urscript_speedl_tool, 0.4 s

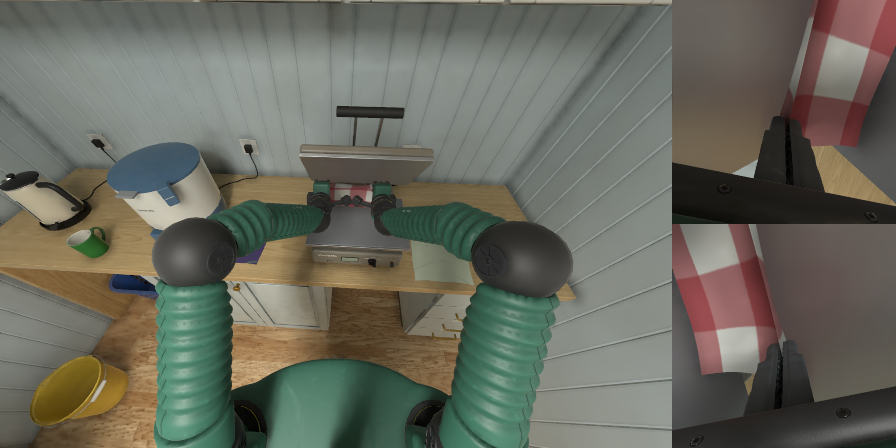R 141 533 607, 3 38 92, 2 -92 38, 2. L -39 533 614, 4 39 92, -2 92 -39, 2. Base. Head 0 50. Camera 1633, 0 77 64, 100 0 0

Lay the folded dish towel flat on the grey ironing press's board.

speedl(in_tool([0.000, -0.184, -0.100, 0.00, 0.00, 0.00]), a=5) # right
rq_move(254) # right
speedl(in_tool([0.001, 0.184, -0.099, 0.02, -0.01, 0.00]), a=5) # left
rq_move(255) # left
set_base([0.001, 0.000, 0.000])
set_head([0.00, 0.00])
